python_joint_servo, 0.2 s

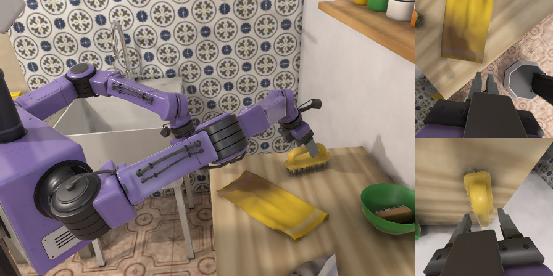R joints 106 26 51 50 -64 -64 -113, 753 -332 80, 45 -20 -87, 41 91 0, 62. L joints 101 5 81 88 -62 -73 6, 459 -152 89, 11 -34 -94, -98 9 -15, 14. Torso joints 706. Camera -105 -764 684, 60 62 -51, 68 -73 -8
right.servo_j([1.843, 0.456, 0.898, 0.880, -1.115, -1.120, -1.971])
right.gripper.move(0.062)
left.servo_j([1.762, 0.088, 1.415, 1.535, -1.083, -1.278, 0.108])
left.gripper.move(0.014)
torso.move(0.706)

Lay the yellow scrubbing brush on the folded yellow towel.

right.servo_j([1.824, 0.453, 0.886, 0.881, -1.129, -1.088, -1.968])
left.servo_j([1.796, 0.240, 1.437, 1.696, -1.056, -1.241, 0.144])
